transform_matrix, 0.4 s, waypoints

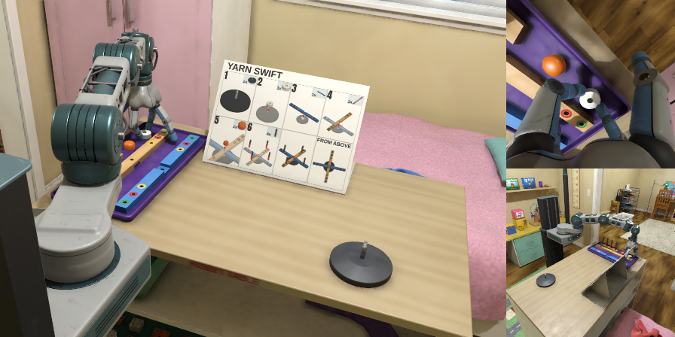R 733 236 28, 1 0 -100, 100 -2 1, 32, tips 0 -25 157, 98 0 156, 0 27 157, -102 0 153. Base. Camera -529 -485 773, 82 24 -51, 32 -95 7
matrix: 0.017 1.000 0.008 0.733 1.000 -0.017 0.001 0.236 0.001 0.008 -1.000 0.028; gripper: 0.032; thumb: 0.000 -0.025 0.157; index: 0.098 0.000 0.156; middle: 0.000 0.027 0.157; ring: -0.102 0.000 0.153
base: 0.000 0.000 0.000

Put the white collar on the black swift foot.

matrix: 0.017 1.000 0.008 0.732 1.000 -0.017 0.000 0.235 0.000 0.008 -1.000 0.055; gripper: 0.018; thumb: 0.000 -0.016 0.152; middle: 0.000 0.013 0.151; ring: -0.098 0.000 0.156
